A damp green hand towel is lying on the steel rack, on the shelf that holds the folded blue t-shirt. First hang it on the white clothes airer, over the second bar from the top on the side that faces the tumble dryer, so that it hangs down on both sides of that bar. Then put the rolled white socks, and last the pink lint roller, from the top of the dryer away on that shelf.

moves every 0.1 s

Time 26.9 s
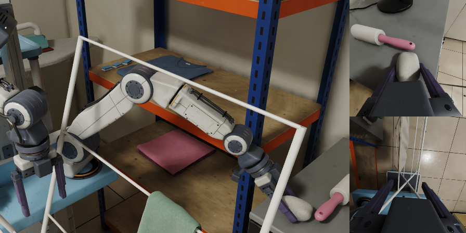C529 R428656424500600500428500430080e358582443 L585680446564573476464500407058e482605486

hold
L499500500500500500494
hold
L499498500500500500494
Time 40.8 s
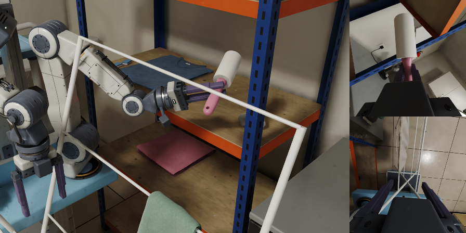C529 R428656424500600500428500430080e358582443 L538608487596476488474408472018e417583509

L518528566491485511500
L517530566491486511500
L514532567491486511500
L512533567491486511500
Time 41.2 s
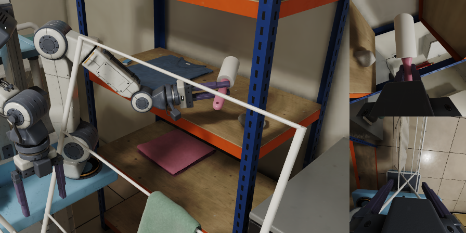C529 R428656424500600500428500430080e358582443 L544618509599488506489403479018e422582507

L511534567491486511500
L509533567491486510500
L508534567491486510500
L506535566491486510500
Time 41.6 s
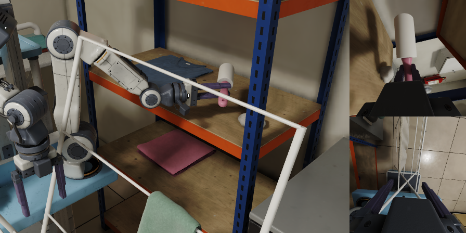C529 R428656424500600500428500430080e358582443 L548629530598501521504401488018e429582507

L504535565491486510500
L503535562491487510500
L503536552493490508500
L504536538495493506500
